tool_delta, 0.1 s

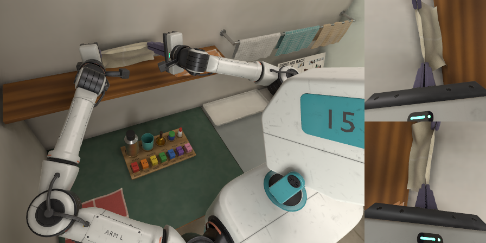R -59 498 738, -58 35 73, -15 -93 33, 2. L -237 495 652, -21 36 91, 16 93 -33, 2. Base. Camera 1792, 9 79 61, 99 -12 0

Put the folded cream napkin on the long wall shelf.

R500489494502500500499 L502513495498500500498
